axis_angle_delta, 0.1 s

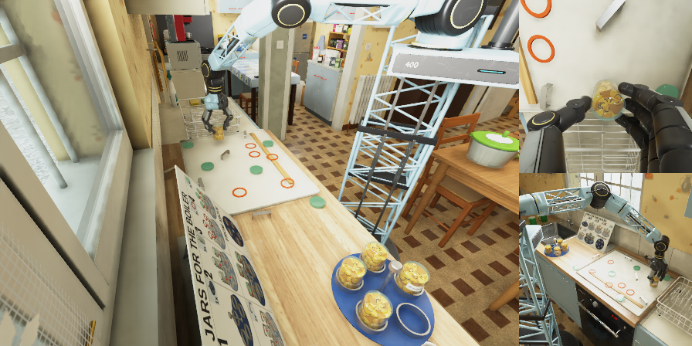R 196 -814 96, 0 0 -100, 70 -71 1, 52, tips 0 -35 175, 30 29 177, 0 41 179, -30 28 176. Camera 1113 -154 589, -75 -34 -57, -43 90 2

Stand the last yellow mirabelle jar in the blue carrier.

position: -0.1 0.0 0.5; rotation: 0.88 0.46 -0.10 0.2; gripper: 3.8; thumb: 0.0 1.0 -0.3; index: 0.0 -0.2 0.0; middle: 0.0 -1.7 -0.3; ring: 0.0 -0.1 0.0
